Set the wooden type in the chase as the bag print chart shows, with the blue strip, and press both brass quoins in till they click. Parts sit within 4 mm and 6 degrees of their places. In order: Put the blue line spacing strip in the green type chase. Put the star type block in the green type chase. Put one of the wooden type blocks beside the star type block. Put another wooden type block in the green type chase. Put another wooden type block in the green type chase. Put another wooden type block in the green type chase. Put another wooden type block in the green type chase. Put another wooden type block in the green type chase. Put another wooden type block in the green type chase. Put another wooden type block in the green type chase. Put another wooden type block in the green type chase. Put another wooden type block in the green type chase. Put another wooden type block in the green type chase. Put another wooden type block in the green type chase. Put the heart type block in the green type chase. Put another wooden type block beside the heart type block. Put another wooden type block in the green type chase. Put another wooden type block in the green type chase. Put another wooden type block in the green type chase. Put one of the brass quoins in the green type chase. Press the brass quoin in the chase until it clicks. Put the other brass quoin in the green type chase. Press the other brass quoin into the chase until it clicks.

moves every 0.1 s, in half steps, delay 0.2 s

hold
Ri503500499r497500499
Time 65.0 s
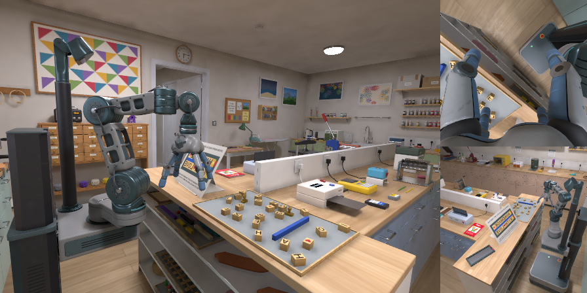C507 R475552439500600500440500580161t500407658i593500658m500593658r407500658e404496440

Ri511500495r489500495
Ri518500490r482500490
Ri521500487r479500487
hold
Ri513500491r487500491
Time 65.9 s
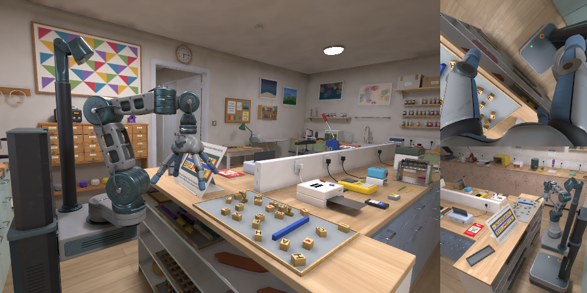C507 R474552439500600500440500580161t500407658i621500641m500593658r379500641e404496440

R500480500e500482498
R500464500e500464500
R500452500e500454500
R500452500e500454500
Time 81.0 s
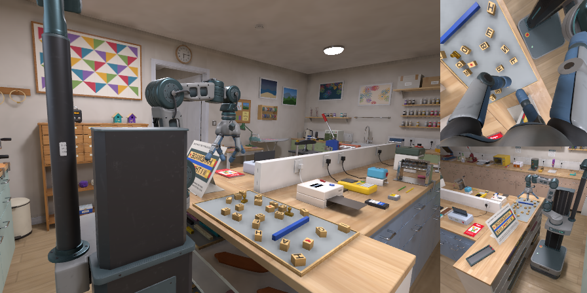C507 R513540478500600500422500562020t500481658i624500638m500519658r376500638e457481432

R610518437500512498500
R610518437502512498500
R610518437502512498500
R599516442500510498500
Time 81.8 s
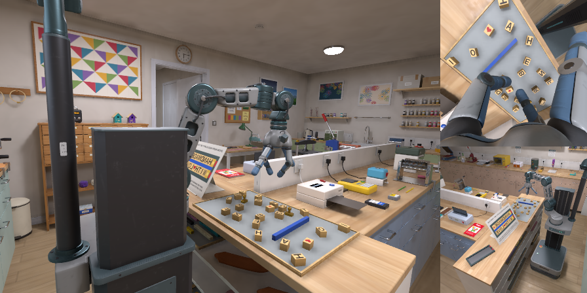C507 R556547452499600500432500574020t500481658i624500638m500519658r376500638e486485435

hold
hold
R500498500
hold
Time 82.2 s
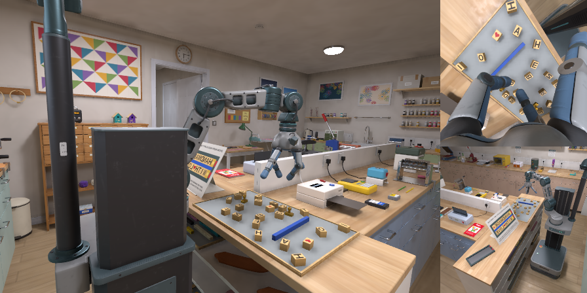C507 R562548449500600500434500575020t500481658i624500638m500519658r376500638e491487435

hold
hold
R505512503
R511528502
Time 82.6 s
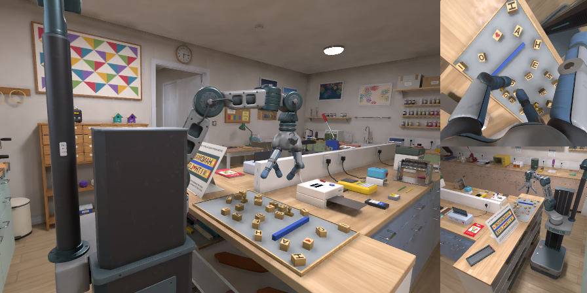C507 R562548449501600500434500575020t500481658i624500638m500519658r376500638e491486435

R523554504
R531576504
R538592505500502500500
R542596504
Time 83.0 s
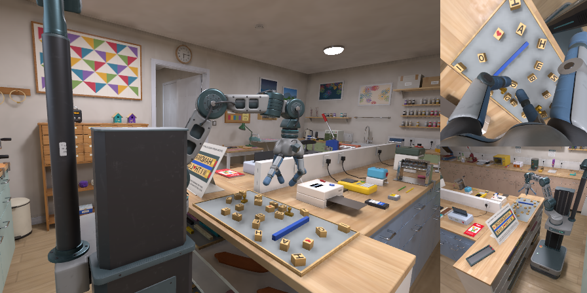C507 R565556450500600500434500575020t500481658i624500638m500519658r376500638e493488436

R537588503
R529572502
R519548502
R513528502
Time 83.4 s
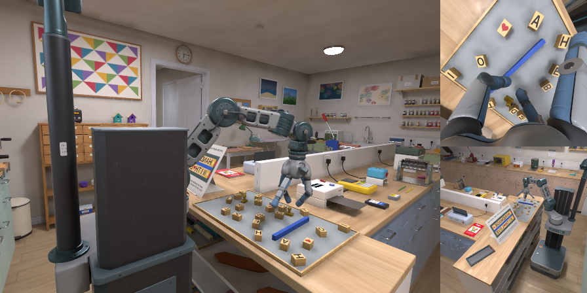C507 R573575450500600500434500576020t500481658i624500638m500519658r376500638e503494438

R506512501
R502504500
hold
hold
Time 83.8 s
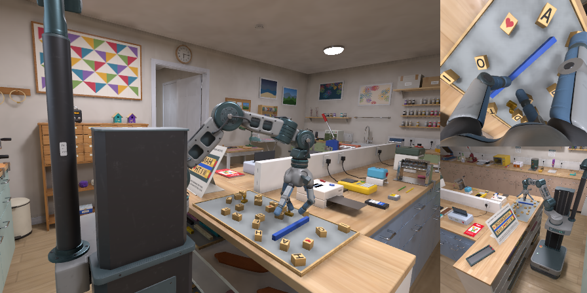C507 R575581451500600500434500575020t500481658i624500638m500519658r376500638e506497438

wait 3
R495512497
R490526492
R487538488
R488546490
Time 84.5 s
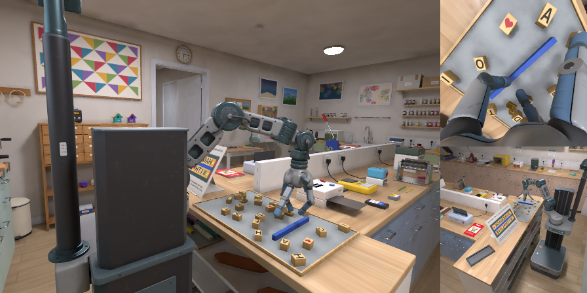C507 R575582450501600500434500576020t500481658i624500638m500519658r376500638e506497438

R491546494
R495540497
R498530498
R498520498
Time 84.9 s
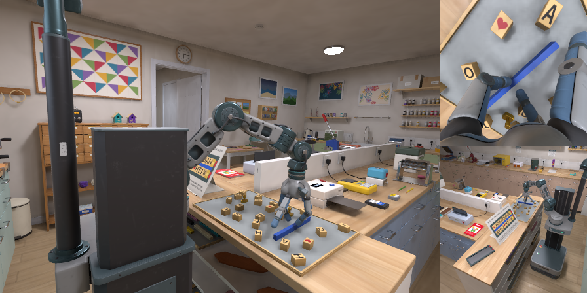C507 R573592448500600500434500576020t500481658i624500638m500519658r376500638e507497437

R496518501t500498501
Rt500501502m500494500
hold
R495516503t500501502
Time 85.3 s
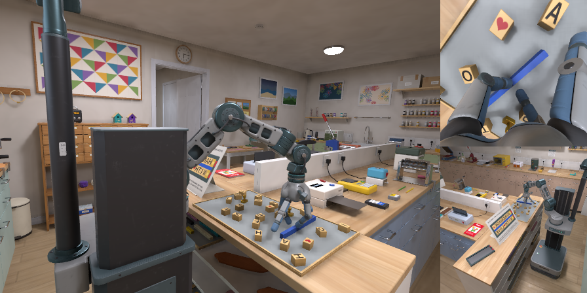C507 R573593448502600500435502576016t500484655i624500638m500519658r376500638e508498437

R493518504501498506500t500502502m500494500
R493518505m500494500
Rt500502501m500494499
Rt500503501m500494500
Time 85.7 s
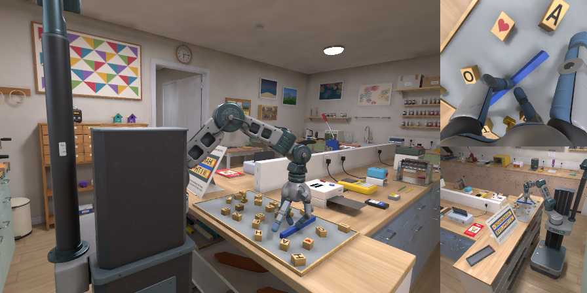C507 R574593447502600499435502576006t500487656i624500638m500512658r376500638e508498437

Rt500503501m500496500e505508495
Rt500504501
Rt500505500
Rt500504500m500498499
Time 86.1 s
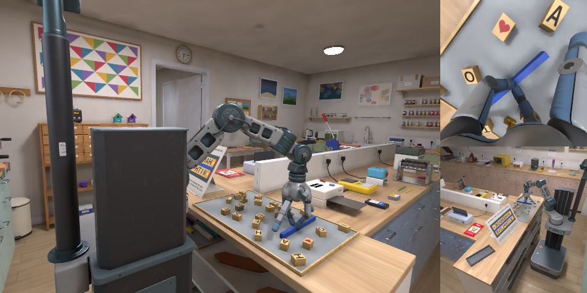C507 R574593447502600499435502576000t500489658i624500638m500507658r376500638e508498437

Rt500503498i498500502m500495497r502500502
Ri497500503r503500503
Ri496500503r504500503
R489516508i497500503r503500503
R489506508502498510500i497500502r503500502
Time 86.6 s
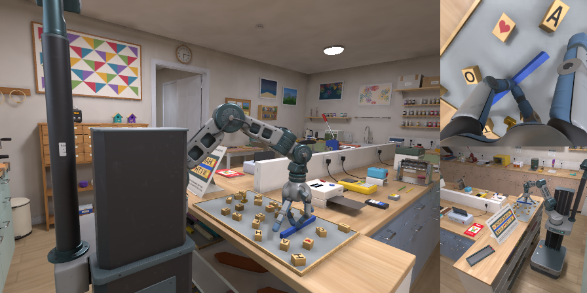C507 R574593447502600499435502576000t500489657i623500640m500506657r377500640e508498436

R491488508i495500504m500495498r505500504
R499462504i496500503r504500503
R503448504t500502499i498500501m500497498r501500501
R504456509t500497500i503500498m500504500r497500498
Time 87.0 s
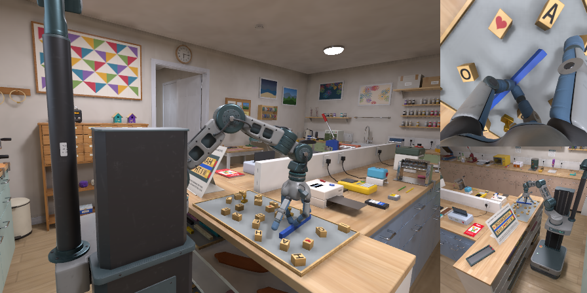C507 R573591448498600500434499575000t500490657i618500643m500506657r382500643e508499437

R505476513t500492500i506500495m500511500r494500495
R505490515t500491500i507500494m500513500r494500495
R505498513
R502500510
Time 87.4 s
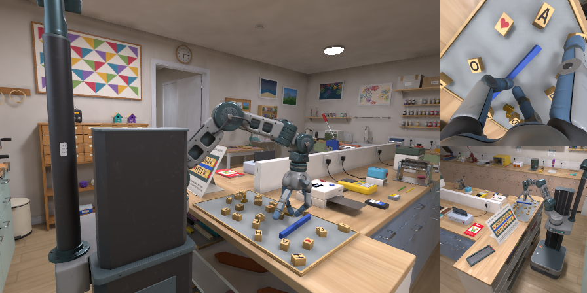C507 R573583450498600500434499575007t500485657i621500641m500511657r379500641e507497437

hold
Rr499500499
hold
hold
hold
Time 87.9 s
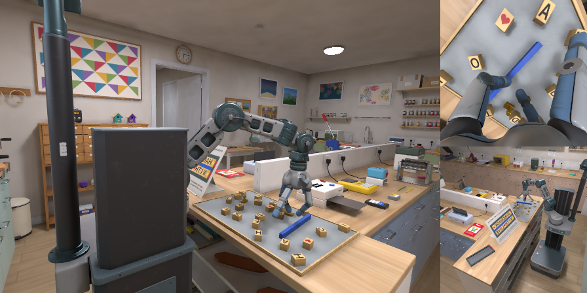C507 R574583452498600500434498575020t500480657i624500638m500519657r376500638e507498438

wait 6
R507498505500498498500
R514494507499494496500
R523492514499492496500
R527490515500492498500
R525490511500494500500
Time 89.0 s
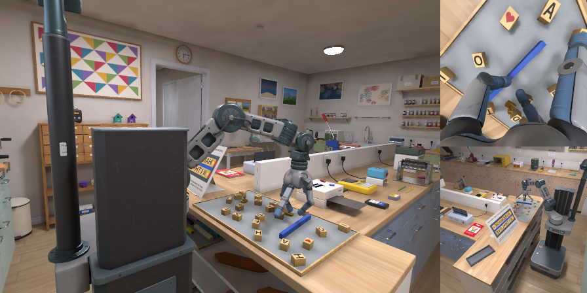C507 R576583453500600500432500573020t500480657i624500638m500519657r376500638e508498439

R516494509500496500500
R509496504
R502498502
hold
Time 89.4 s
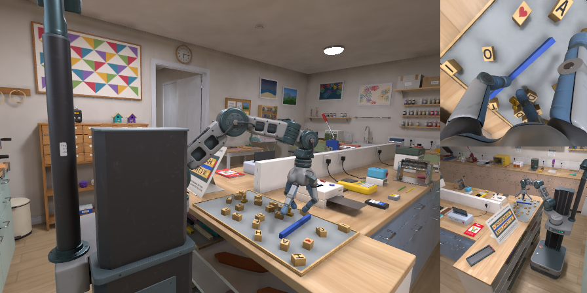C507 R580581455500600500429500571020t500480657i624500638m500519657r376500638e511502441

hold
hold
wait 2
R495512495
R492526491
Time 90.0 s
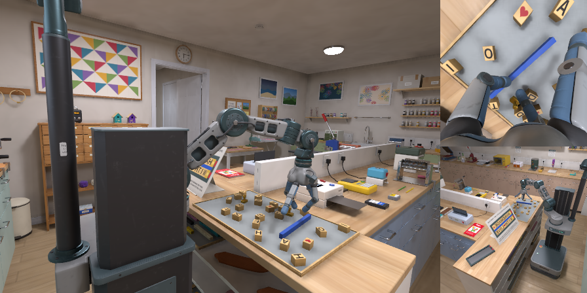C507 R581581455500600500429500571020t500480657i624500638m500519657r376500638e511502441

R489538488
R490546490
R493546493
R495540495
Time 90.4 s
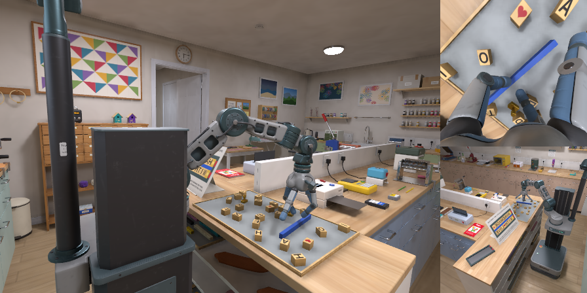C507 R579587453500600500429500571020t500480657i624500638m500519657r376500638e511501440

R495530497
R498520498
R500510500
R500504500
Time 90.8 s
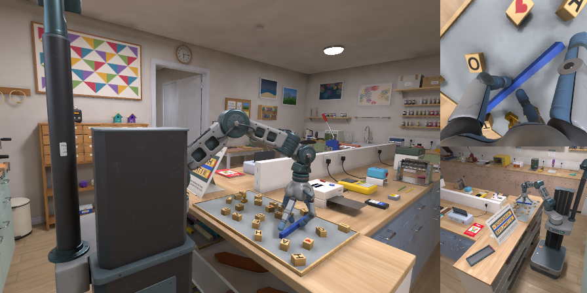C507 R578595452500600500429500571020t500480657i624500638m500519657r376500638e512503440

hold
R500500500t500504500m500495500
hold
Rt500504500m500495500
Rt500505500m500495500
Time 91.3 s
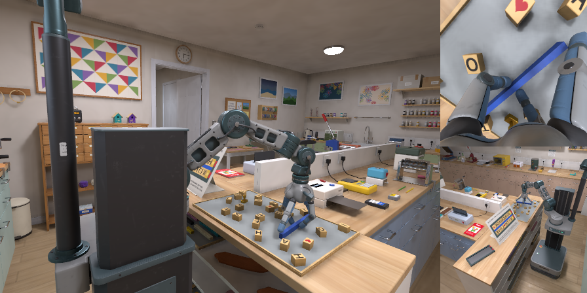C507 R578596452500600500429500571019t500481657i624500638m500519657r376500638e512503440

Rm500499500
Rt500501499i499500501m500496498r501500501
Ri497500502m500495497r502500502
Ri496500503r503500503
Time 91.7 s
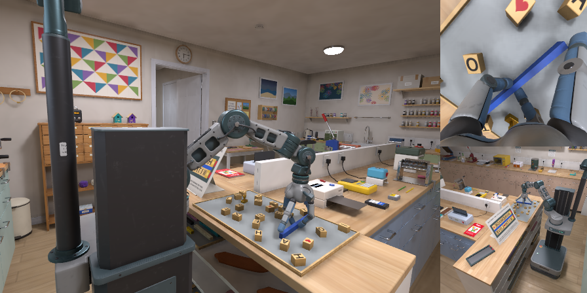C507 R578596452500600500429500571011t500486658i624500638m500515659r376500638e512503440

Ri496500503m500496498r503500503
Rt500502499i495500504r503500503
hold
R500498500
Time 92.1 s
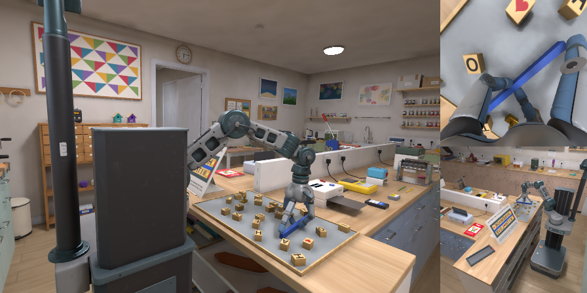C507 R578596452500600500429500571011t500484657i620500641m500514657r379500641e512503440

R500486500i497500502
R500470500
R498448500
R495436503500502500500e482482491
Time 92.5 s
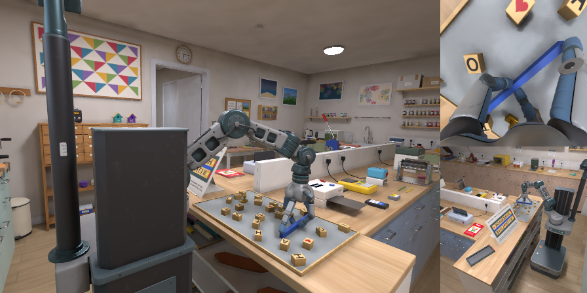C507 R578595452500600500429500571011t500484657i617500644m500514657r381500642e512503440

R482440514500510500500
R466456523500518500500
R441468542500530502500
R421472554500542502500
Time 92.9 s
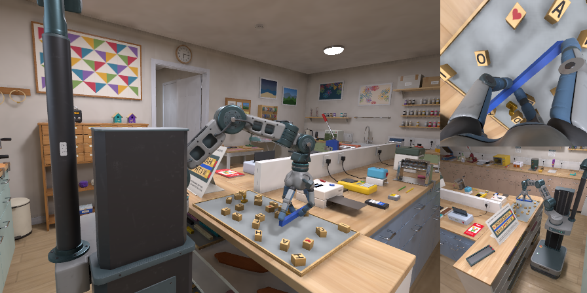C507 R576583453500600500432500573011t500484657i615500645m500514657r381500642e508499439

R408472561500548500500
R403474564500550500500
R399476567500552502500
R399478567501552504500
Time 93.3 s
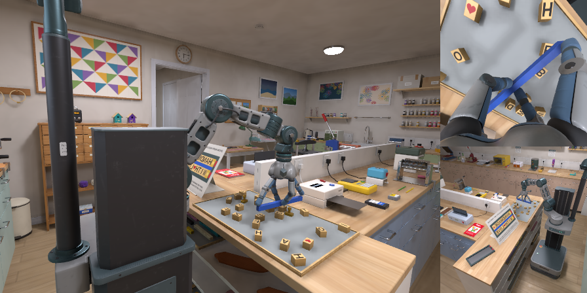C507 R562577464501600500454500589011t500484657i615500645m500514657r381500642e495489443

R400478569500552502500
R400480569500552502500e433482511
R399480567500552502500
R401480567501552504500
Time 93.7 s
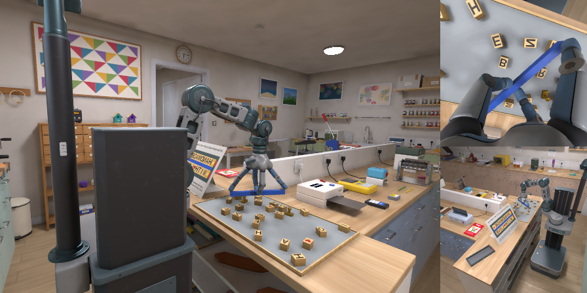C507 R541572478501600500491500600011t500484657i615500645m500514657r381500642e479483447

R400482569501552504500
R400482569500552502500
R405482564498550502500
R410482561500546502500
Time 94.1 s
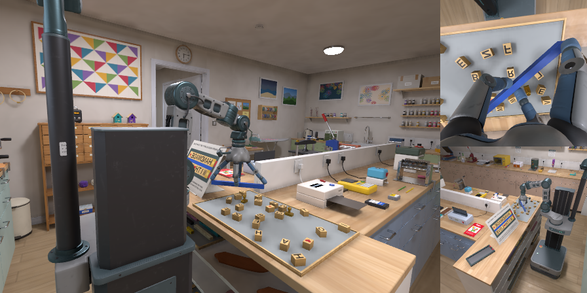C507 R520568492501600501529499596011t500484657i615500645m500514657r381500642e465480450

R425486552500538502500
R441488540500530502500
R460492526500520502500
R477496517500512502500e496500501
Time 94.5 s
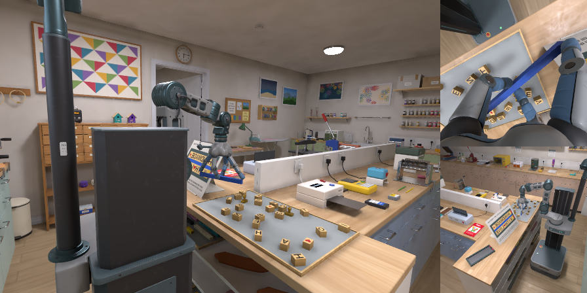C507 R501565505501600500559499581011t500484657i615500645m500514657r381500642e455480452

R489498508
hold
hold
hold
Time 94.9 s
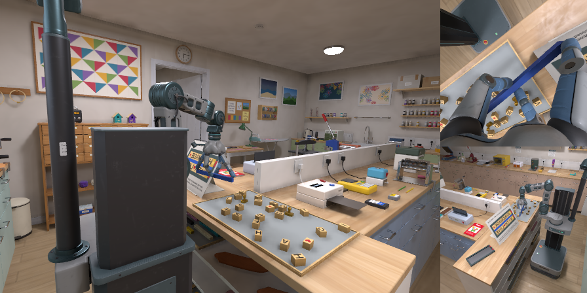C507 R495563509500600500567500574011t500484657i615500645m500514657r381500642e453480453

hold
B502500500
B509500501
R498500500 B519500501
B530500502
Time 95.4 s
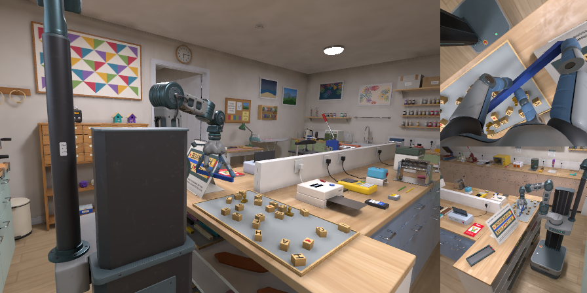C507 R495563509500600500567500574011t500484657i615500645m500514657r381500642e453480453

B539500502
B547500503
B553500503
B559500504
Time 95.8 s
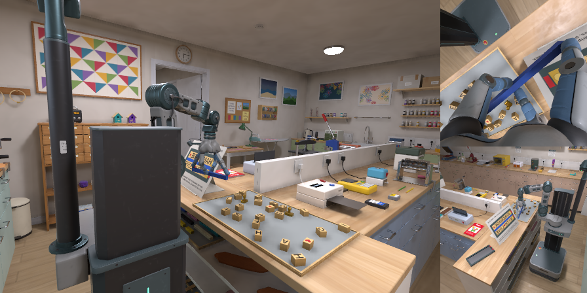C507 R487563519500600500567500575011t500484657i615500645m500514657r381500642e445480463

B563500504
B566500504
B567500504
B566500504
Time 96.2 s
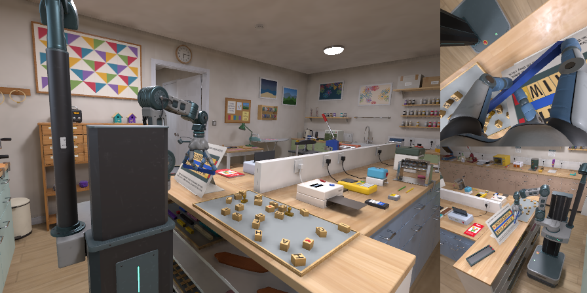C507 R471563541500600500566500575011t500484657i615500645m500514657r381500642e430480484

B564500504
B560500504
B554500503
B547500502
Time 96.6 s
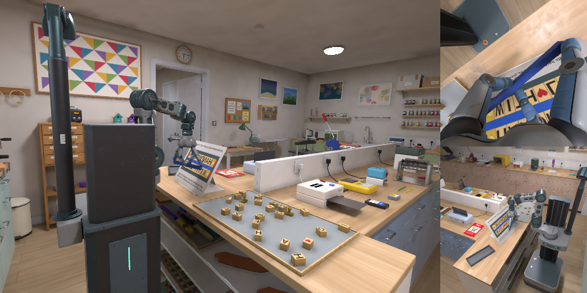C507 R453563565500600500565500576011t500484657i615500645m500514657r381500642e412480508

B539500502
B530500502
B521500501
B511500500
